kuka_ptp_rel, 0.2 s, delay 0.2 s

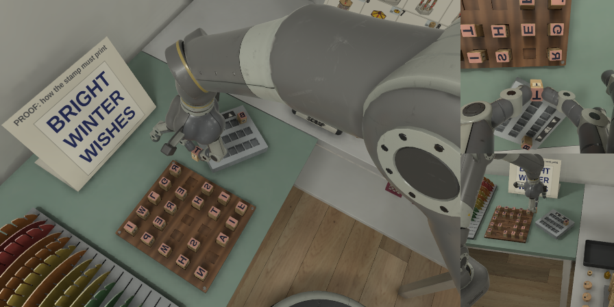R joints -18 40 -11 92 -3 52 -37, 662 109 89, 6 3 -100, 90 42 6, 12, tips 0 -19 175, 30 95 176, 0 16 177, -30 95 176. Torso joints 755. Camera 310 263 749, 40 -28 -87, -51 -86 5

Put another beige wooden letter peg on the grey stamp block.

PTP_REL {A1 5.75, A2 3.78, A3 5.15, A4 -7.30, A5 -5.84, A6 5.50, A7 -20.85}
GRIP(0.0)
